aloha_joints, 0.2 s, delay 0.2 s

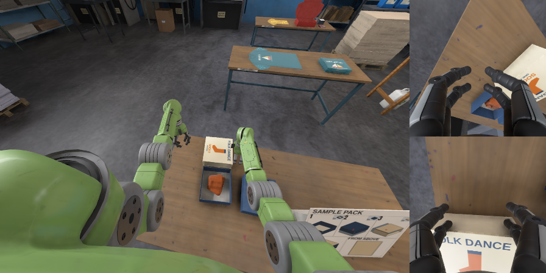R joints -17 28 14 47 149 97 -24, 615 -42 55, 13 2 -99, -97 -20 -13, 105, tips 19 -60 147, 18 60 147, -18 60 147, -18 -60 147. L joints 17 14 61 15 49 -124 159, 542 307 141, -15 -15 -98, 67 -75 2, 24, tips 18 20 146, 18 -20 147, -18 -20 147, -18 20 146. Torso joints 836. Base. Camera 107 24 855, 58 18 -79, 30 -96 0
[0.289, 0.241, 1.060, 0.259, 0.862, -2.166, 2.774, 0.19, 0.018, 0.020, 0.146, 0.018, -0.020, 0.147, -0.018, -0.020, 0.147, -0.018, 0.020, 0.146, -0.292, 0.484, 0.237, 0.824, 2.607, 1.690, -0.418, 0.83, 0.019, -0.060, 0.147, 0.018, 0.060, 0.147, -0.018, 0.060, 0.147, -0.018, -0.060, 0.147, 0.836, 0.000, 0.000, 0.000]

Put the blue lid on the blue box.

[0.289, 0.240, 1.061, 0.259, 0.862, -2.166, 2.775, 0.19, 0.018, 0.020, 0.147, 0.018, -0.021, 0.147, -0.018, -0.020, 0.147, -0.018, 0.020, 0.146, -0.251, 0.384, 0.352, 0.936, 2.533, 1.868, -0.457, 1.00, 0.019, -0.071, 0.148, 0.018, 0.074, 0.147, -0.018, 0.074, 0.147, -0.018, -0.075, 0.147, 0.836, 0.000, 0.000, 0.000]
